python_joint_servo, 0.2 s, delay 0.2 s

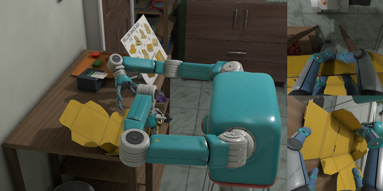R joints 75 39 -41 54 124 -109 -32, 513 -158 74, -51 67 -55, 46 74 48, 119, tips 0 -66 123, 65 0 123, 0 66 123, -66 0 123. L joints 92 39 -65 111 -83 96 -132, 383 67 41, 0 0 -100, -72 70 0, 6, tips 0 12 117, 8 0 122, 0 -7 122, -6 0 121. Torso joints 320. Base. Camera 121 1248 953, 20 -84 -51, -98 -22 -2
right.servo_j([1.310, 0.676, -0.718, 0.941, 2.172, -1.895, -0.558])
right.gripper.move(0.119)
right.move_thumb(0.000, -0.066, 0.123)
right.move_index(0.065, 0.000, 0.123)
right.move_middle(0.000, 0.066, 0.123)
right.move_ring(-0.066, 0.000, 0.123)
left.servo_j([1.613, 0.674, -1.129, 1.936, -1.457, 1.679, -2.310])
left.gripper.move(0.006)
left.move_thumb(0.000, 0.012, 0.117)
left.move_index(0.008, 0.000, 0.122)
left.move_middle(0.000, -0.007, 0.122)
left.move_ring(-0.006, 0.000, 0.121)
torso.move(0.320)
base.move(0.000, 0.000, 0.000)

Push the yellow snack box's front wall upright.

right.gripper.move(0.118)
right.move_index(0.066, 0.000, 0.123)
left.servo_j([1.600, 0.671, -1.135, 1.948, -1.471, 1.673, -2.366])
left.gripper.move(0.000)
left.move_thumb(0.000, 0.008, 0.115)
left.move_index(-0.021, -0.001, 0.100)
left.move_middle(0.000, 0.021, 0.099)
left.move_ring(0.019, 0.000, 0.100)
